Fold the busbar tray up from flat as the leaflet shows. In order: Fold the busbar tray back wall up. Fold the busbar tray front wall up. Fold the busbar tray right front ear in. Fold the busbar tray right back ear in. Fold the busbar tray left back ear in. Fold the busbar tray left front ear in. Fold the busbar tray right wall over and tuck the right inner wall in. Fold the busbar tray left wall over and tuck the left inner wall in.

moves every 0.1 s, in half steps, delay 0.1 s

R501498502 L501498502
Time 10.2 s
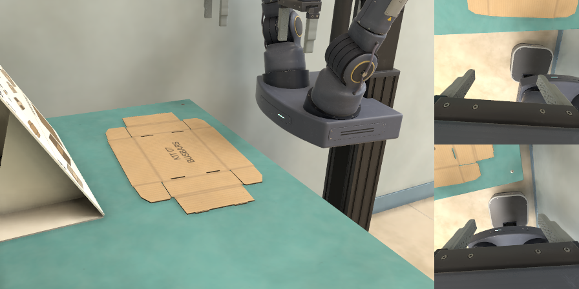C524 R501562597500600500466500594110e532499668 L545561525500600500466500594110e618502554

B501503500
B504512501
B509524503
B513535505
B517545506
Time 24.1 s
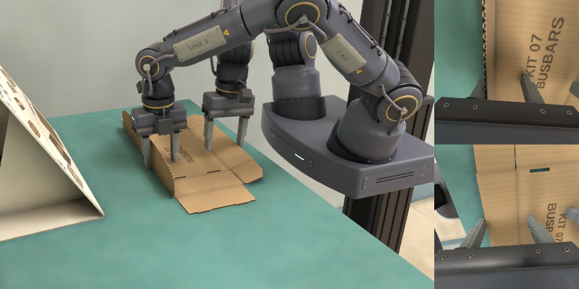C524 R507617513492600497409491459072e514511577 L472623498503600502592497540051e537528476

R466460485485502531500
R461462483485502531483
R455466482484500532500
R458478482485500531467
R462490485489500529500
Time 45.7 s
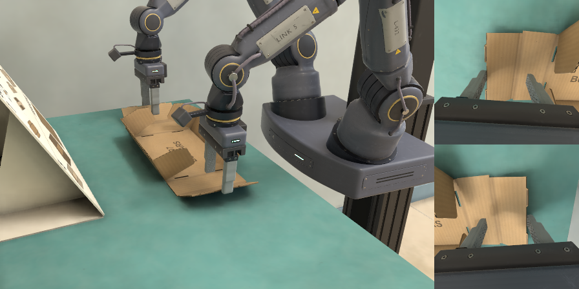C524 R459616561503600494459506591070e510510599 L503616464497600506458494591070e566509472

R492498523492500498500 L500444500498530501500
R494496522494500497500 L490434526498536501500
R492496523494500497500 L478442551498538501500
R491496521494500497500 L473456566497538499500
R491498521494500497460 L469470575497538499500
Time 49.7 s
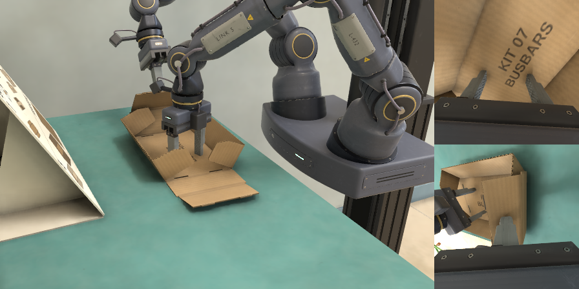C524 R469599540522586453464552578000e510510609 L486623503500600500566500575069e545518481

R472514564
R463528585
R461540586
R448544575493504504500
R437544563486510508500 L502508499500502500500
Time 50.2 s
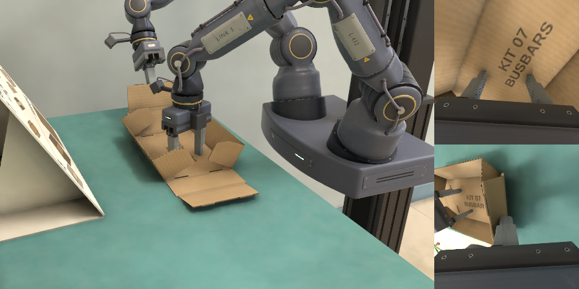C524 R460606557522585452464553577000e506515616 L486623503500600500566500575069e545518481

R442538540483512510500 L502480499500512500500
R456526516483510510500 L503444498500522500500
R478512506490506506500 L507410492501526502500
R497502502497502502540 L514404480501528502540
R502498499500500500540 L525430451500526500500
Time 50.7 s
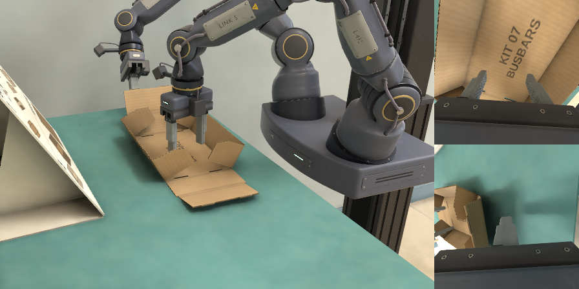C524 R448613565513579440467560573000e501520621 L486612502500600500576500565070e551514479

R502498499500500500540 L535458423499528498500
R503500498501500502540 L536484422501528497500
R502500499501502502540 L532496434502526499500
R503498501500500500531 L520502461500516500500
R503498501
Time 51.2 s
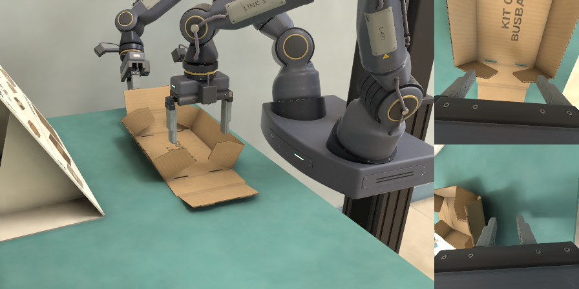C524 R448613565512579440467560573042e501520621 L494602485500600501590499544110e564510471

R503500501500500500500 L502500499
hold
hold
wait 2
L503500498
hold
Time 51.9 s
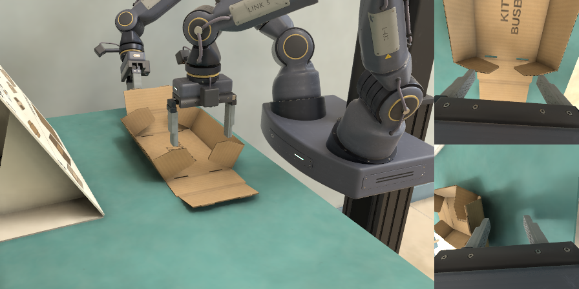C524 R448613565512579440467560573059e501520621 L494602484500600500591500542110e564510471

hold
hold
L501512502
L501524502
L503522501
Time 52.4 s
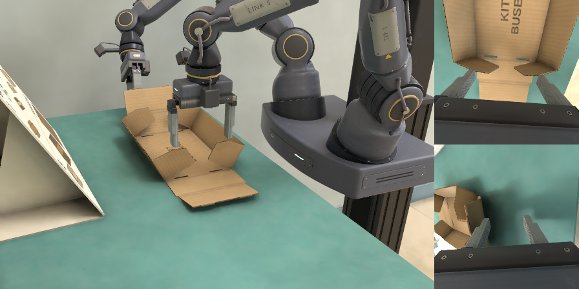C524 R448613565512579440467560573059e501520621 L494603484500600500591500542110e564511471

L501512502501498502482
L502518503
L502522503500500500462
L503528505
L503530505500500500460
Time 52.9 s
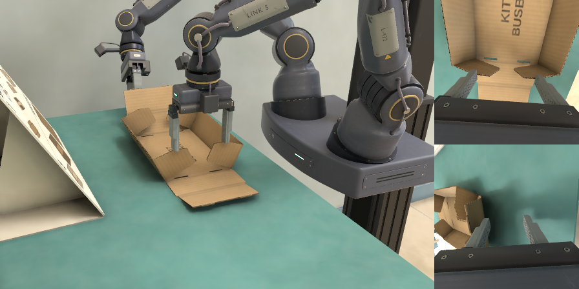C524 R448613565512579440467560573059e501520621 L494605484500600500591500542095e563511470

L503528505
L502524503501500497484
hold
L503512501500500500500
hold
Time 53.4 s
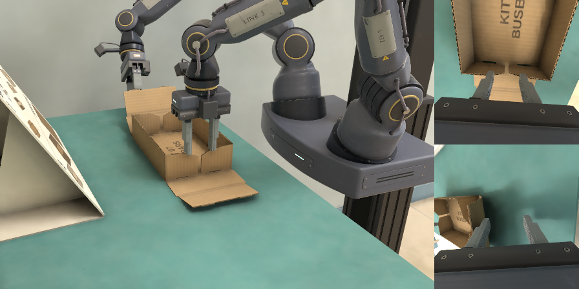C524 R448613565512579440467560573059e501520621 L494609485500600500591500542045e561512470

hold
R516482468493502499500
R530466435487506501500
R536468422483512510500
R539478418482518517500
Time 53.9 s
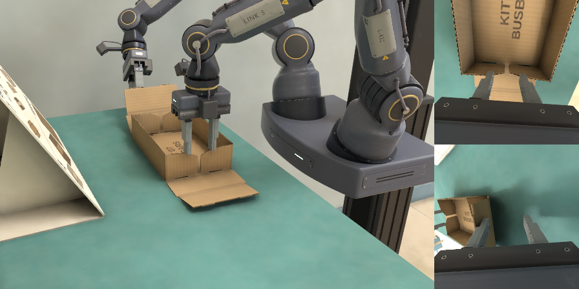C524 R451610558511576436468564570058e503518621 L493609485499600500591501542045e561512470

R537486424485522522500
R537492426489524525496
R530496439501520527500
R528498448512518530500
R524504461521512529500
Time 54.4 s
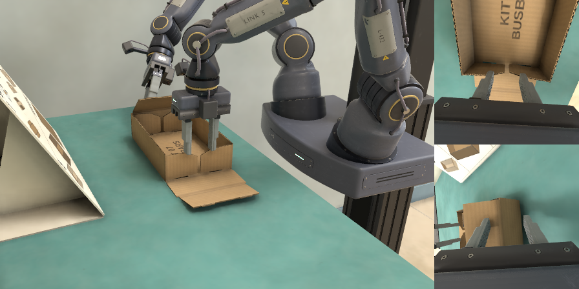C524 R460607538479569430468562571054e511512621 L493609485499600500591501542045e561512470

R517514474526506526497
R508520486528504525500
R504522495530504524496 L503510498
R502522499531504526500
R501524502532504528495
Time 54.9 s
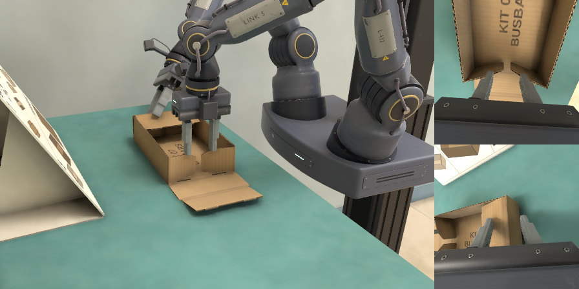C524 R463610533459575447461538584047e516506606 L494609485500600500591500542046e561512470

R500524504531504526500
R498522505531502526496e520500417
R497518506532502528500
R498514508532500528500
R498510508531500522500
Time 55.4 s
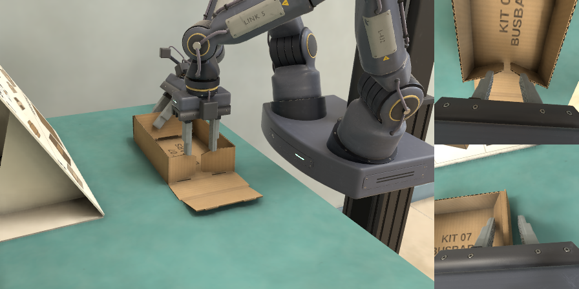C524 R463615533437572471458500591039e524505580 L494609485500600500591500542046e561512470

R496508509529500516500
R497504506527500512500
R498500508522500511490
R497498511513500507500
R493496513505500504473
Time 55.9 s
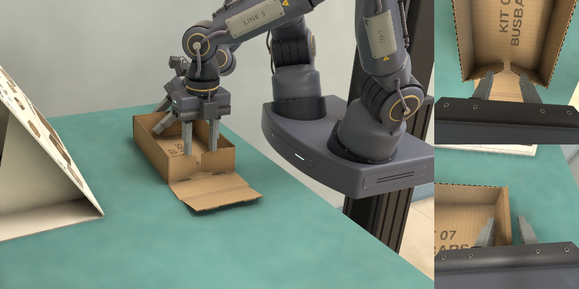C524 R462616535428568487459474587039e531506567 L494609485500600500591500542046e561512470

R495496512
R495496512500502500500
hold
hold
hold
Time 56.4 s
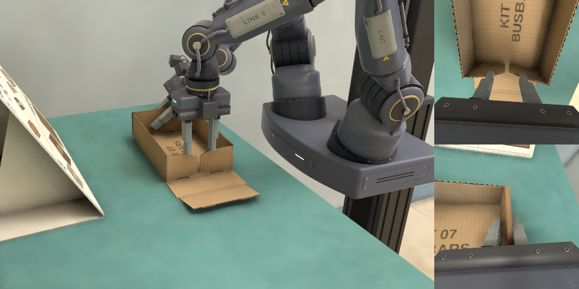C524 R462615536428568486459474587018e530506569 L493609485499600500591501542044e561512470

R496502509504502502494
hold
R496502509505504502500
hold
R496502509
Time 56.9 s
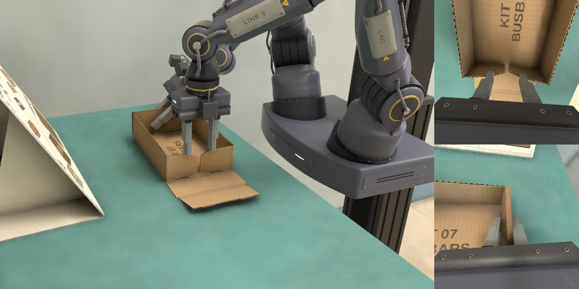C524 R462615536428568485458475587017e530506570 L493609485499600500591501542045e561512470

R496504509
R496512509
R496522509505504502515
R496526509506504503505
R496524509
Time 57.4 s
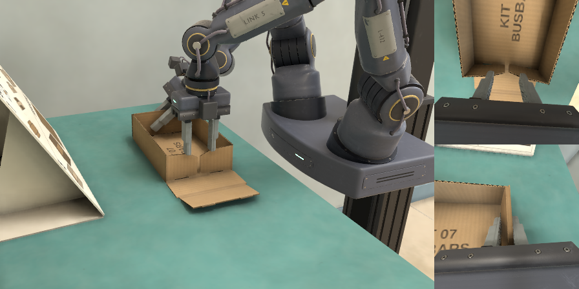C524 R462617537429568484458476588018e528506570 L493609485499600500591501542045e561512470

R497526506
R498528504
hold
R496524509501504506518 L504508500501498497500
R495514507 L504494500502484496500
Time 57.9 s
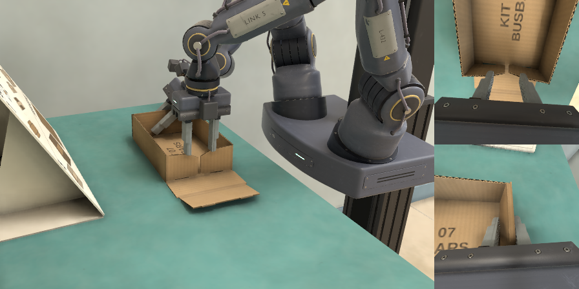C524 R462618537430570487458474587024e528507567 L494609485499600501590501543045e560512470

R495502507500504504500 L505478497502470496500
R495492507497504502500 L506466490503464498500
R495482503490502499500 L507464480504464500500
R499476503493502492500 L508476477503472498500
R502472503499504489500 L507488480503480498500
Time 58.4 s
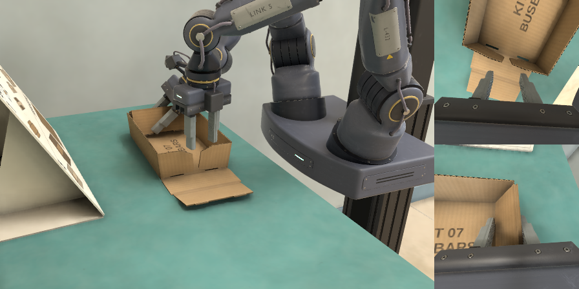C524 R461616538432572486459479589042e529506570 L495603481500600504575497566046e564511471

R501472497500502488500 L505494481502484499500
R498472497502502487500 L505496481502486499500
R502470495503502485500e485486550 L507496480502484499460
R512460489504502475500e456488589 L509498472504476500460
R525450483505502468533e456494589 L510498465504470500460
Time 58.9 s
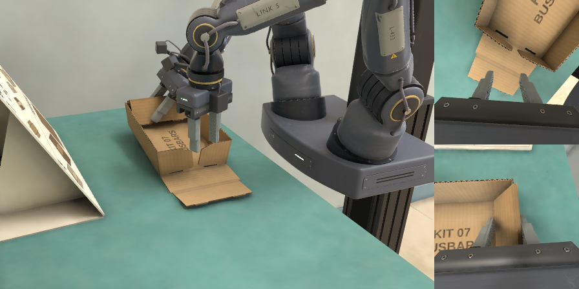C524 R462609537442581489459483589042e534502576 L496601475501600507563494577046e566510470

R541464467505502465500 L510498460503466498500
R554484453506502462500 L512498456503464498465
R555514451507504459500 L515498453506462499500
R546542460508504461500e437534474 L513498454506464499500
R530564476506504462500e415548479 L513500454505464497500
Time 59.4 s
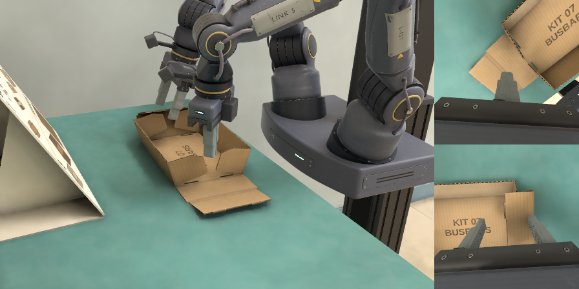C524 R473605526473596495457493590075e524503586 L499601463499599512534489593000e570510467

R515582494505504460500e407560486 L512502456505462497500
R513606502503504464500e409568485 L511506455505462497500
R501500497497500502500 L495498516498512501500
R499498498 L492494534
hold
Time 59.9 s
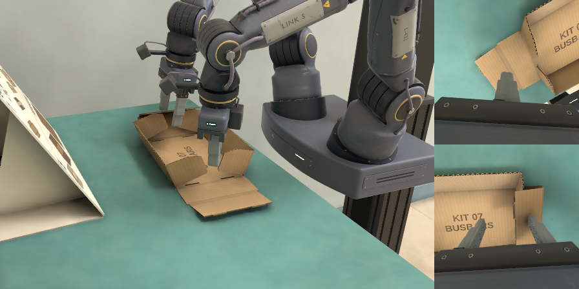C524 R474605524482598503457490590075e515508583 L500601459498599514522487597000e571511465

hold
hold
hold
R502488503489502497500 L503498510498516501500
R500470509481506495500e492492551 L504498519497530502540
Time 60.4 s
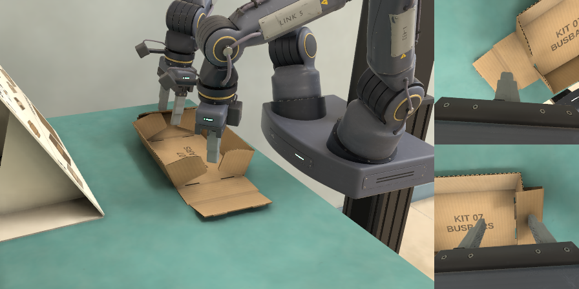C524 R474605524484599500457493590075e515508584 L500601459498599513524488596000e571510466

R493448520484506495500e491494565 L503496526494536501540
R484438529492502498490e499494558 L504494528494536501540
R475448542491500496500e500498564 L505496529495534503540
R470464556482500492484e494504579 L504496528495534503540
R464484571475500489500e490514593 L503496530494536501540
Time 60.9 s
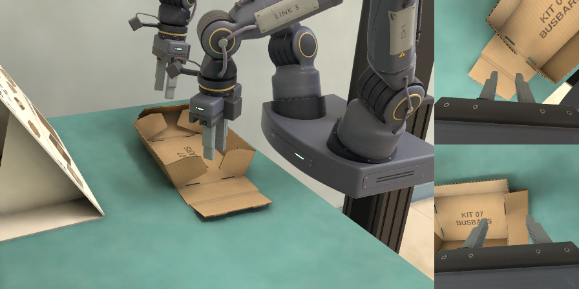C524 R470592531488598487460507591060e514506600 L501600466500600509554493584038e572509467

R460500575470500487500e488524596 L503496530496536500540
R461518573466500485500e482534595 L504498528497534502536
R464528566466500485500e475544590 L504500528495534503500
R472540552467502486500e468556585 L500506525495534503500
R480548539466502485500e464570582 L497512523497534502500
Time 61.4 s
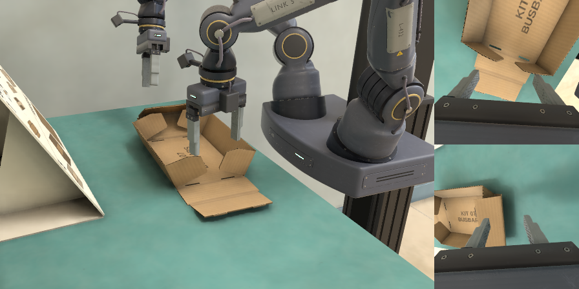C524 R459595550500591459462538584059e510513625 L501600473501600503579497562096e572508469

R492548523466500485500e460586580 L496512518496536500500
R499542510469500485500e462598579 L498510513496534500500
R502524503482500492500e476568550 L499506507497520502500
R501506502492500498500
R503498498
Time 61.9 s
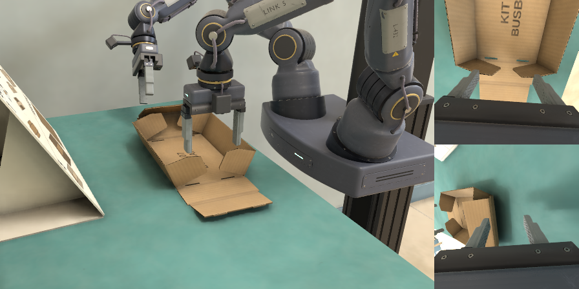C524 R457605554510578438468562572059e502534645 L500603477500600500592500539096e570508469

hold
L503500498500500500508
L504510495
L506522494
L505520497
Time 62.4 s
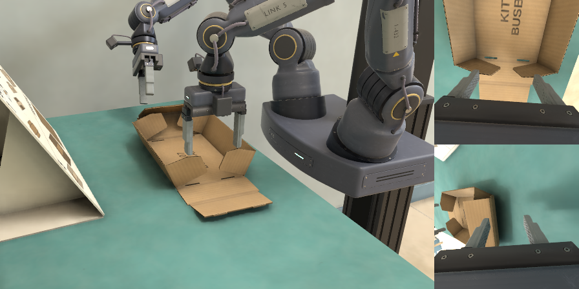C524 R458605554510577437468562572059e502534645 L500604476500600500592500539101e570509469

L503514501500498500483
L502518503
L502522503500500500467
L500524504
L501524506502500499479
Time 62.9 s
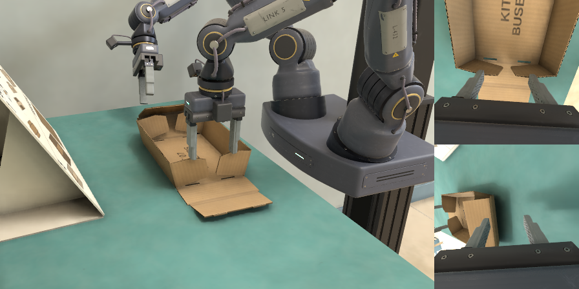C524 R458605554510577438468562572059e502534645 L500607476500600499592500540071e568509468

L501522506
L502516503500500500494
hold
L503512501
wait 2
R514506472494506501500e495514507
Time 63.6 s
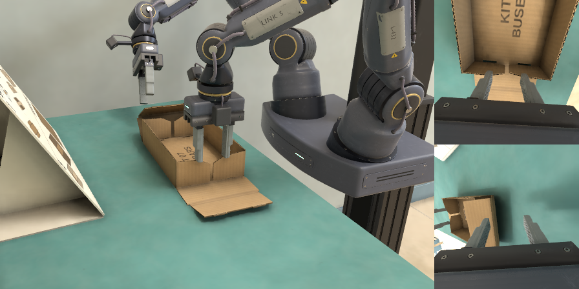C524 R458605554510577438468562572059e502534645 L500609477499600499592501540049e567510468

R528514443487512505500e489530513
R533514436486516512500e490526510
R528506440488516516500e496506500
R529498438488518519500e497484483
R528492440490518519496e502458462
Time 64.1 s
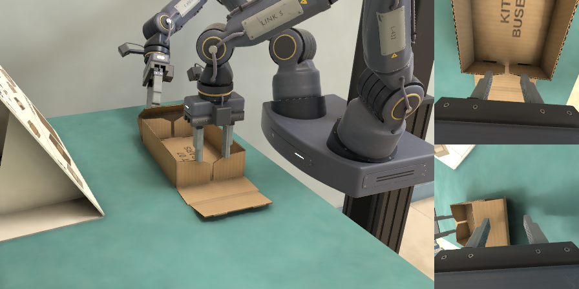C524 R463608541497572430471566569059e500538646 L500609477499600499592501540049e567510468

R525490454498514517500e511436446
R519494469506510515500e519426432
R515496473508508514500e528420420
R513494474508508514500
R509498483510506513500
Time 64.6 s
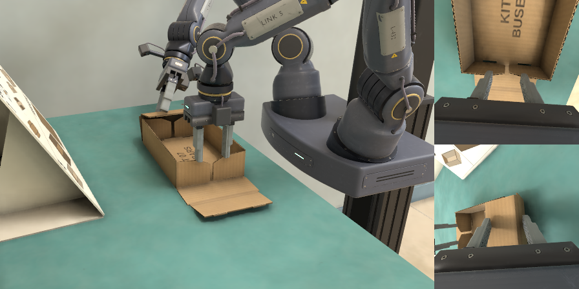C524 R469607530478569431469562572055e503522630 L500609477499600499592501540049e567510468

R506500490511504512500
R505504493513504511500
R505508493513504511500
R505508493513502511496
R504510495516502512500
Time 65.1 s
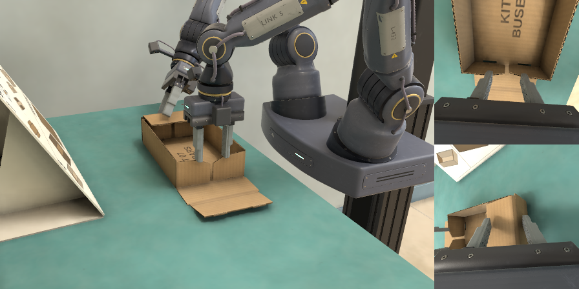C524 R470608526466573441465549580055e518504602 L500609477499600500592501540049e567510468

R503514498517504513500
R503516498519504517490
R503518501522504519495
R503522498527504524496
R502524499531502526497e603528350
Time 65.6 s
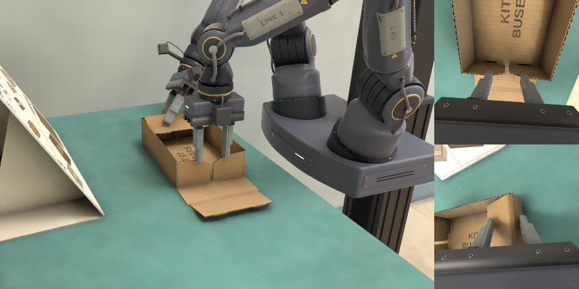C524 R470611526453576455462529588045e537502573 L500609477499600499592501540049e567510468

R501520502531502526492e608548358
R500516504529502527500e610564373
R500514504529500527500e605576390
R499512507531500522500e586572417
R498510508531500515500e560556448
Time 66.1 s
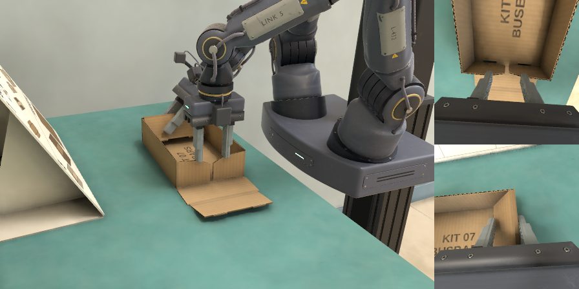C524 R470615527434571476460494591038e564518542 L500609477499600500592501540049e567510468

R499508507527500512500e537538468
R499506507525500511490e525528479
R499504510517500506500
R499504507507500501490
R497502511502500499490
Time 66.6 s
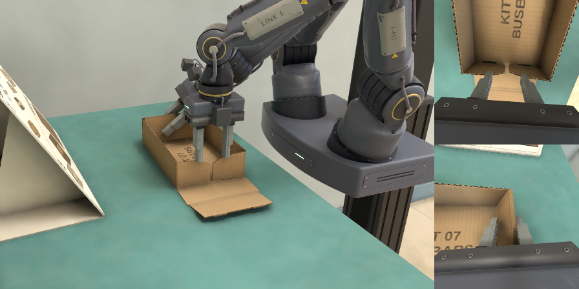C524 R469615529427568489462473588023e570523538 L500609477499600500592501540049e567510468

R499504507500500500490
R499504507
R498504505
hold
R498504505505502502500
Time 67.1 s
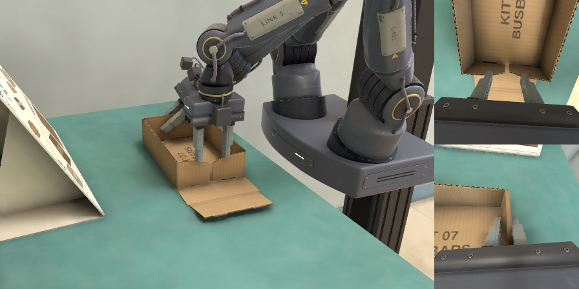C524 R469615530428568487461475589016e569522538 L500609477499600500592501540049e567510468

R498504505505502502505
hold
R500512504
R502522503505504502514
R502530503
R499522503504502502488
R499522503
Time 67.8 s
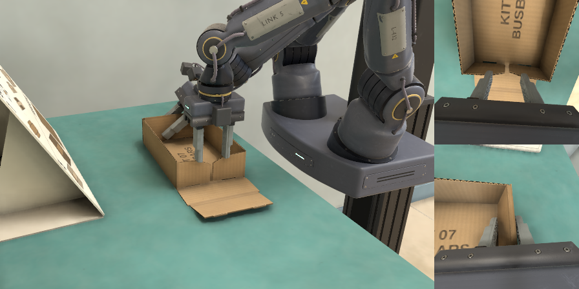C524 R469618530427568489462473589031e570526535 L500609477499600500592501540049e567510468

R499524503501500502491
R499524503
hold
hold
R497522499501500506500
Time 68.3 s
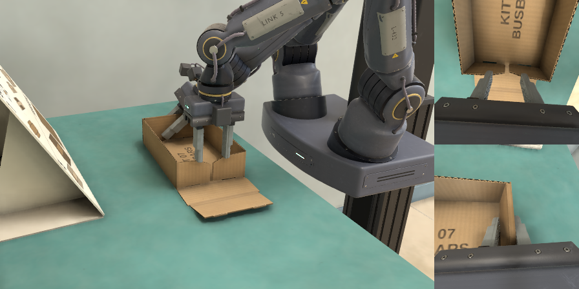C524 R469618530429570490461474589024e568524536 L500609477499600500592501540049e567510468

hold
hold
R497516499501500506490
R497510502502500508490
R496508505505500509490
R496508505506500510500
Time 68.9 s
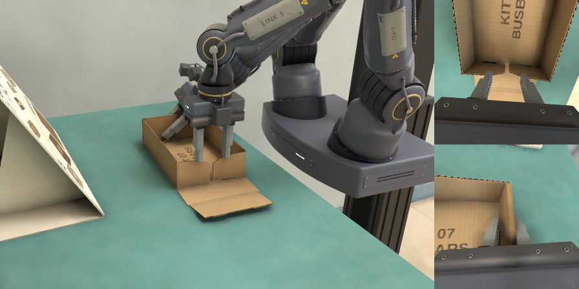C524 R469619530429570490461473588024e568524537 L500609477499600500592501540049e567510468

R496512505505500509490
R496516505506500510490
R496520505506500510490
R496522505505500509490
R496524505
